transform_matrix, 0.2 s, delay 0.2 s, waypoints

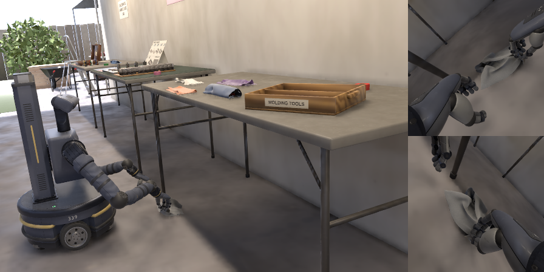R 539 -109 50, -4 5 -100, 88 47 -1, 0, tips 16 42 122, 21 56 125, 4 56 124, -12 53 122, -28 55 109. L 495 93 105, -8 -8 -99, -99 13 7, 52, tips 15 -15 124, 21 -81 126, 4 -81 126, -13 -82 121, -27 -83 110. Base. Camera -109 -2321 1086, 39 89 -25, 90 -42 -8
right matrix: -0.464 0.885 -0.043 0.539 0.883 0.466 0.054 -0.109 0.067 -0.013 -0.998 0.050; gripper: 0.000; thumb: 0.016 0.042 0.122; index: 0.021 0.056 0.125; middle: 0.004 0.056 0.124; ring: -0.012 0.053 0.122; little: -0.028 0.055 0.109
left matrix: -0.125 -0.989 -0.080 0.495 -0.988 0.131 -0.076 0.093 0.086 0.069 -0.994 0.105; gripper: 0.052; thumb: 0.015 -0.015 0.124; index: 0.021 -0.081 0.126; middle: 0.004 -0.081 0.126; ring: -0.013 -0.082 0.121; little: -0.027 -0.083 0.110
base: 0.000 0.000 0.000

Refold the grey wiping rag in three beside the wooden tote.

right matrix: -0.477 0.878 -0.041 0.539 0.876 0.479 0.055 -0.109 0.068 -0.009 -0.998 0.050; thumb: 0.016 0.051 0.119; index: 0.020 0.049 0.123; middle: 0.004 0.055 0.123
left matrix: -0.262 -0.962 -0.071 0.518 -0.962 0.267 -0.066 0.081 0.082 0.051 -0.995 0.093; gripper: 0.051; thumb: 0.015 -0.014 0.124; index: 0.021 -0.080 0.126; middle: 0.004 -0.080 0.126; ring: -0.013 -0.081 0.121
base: -0.001 0.000 0.000
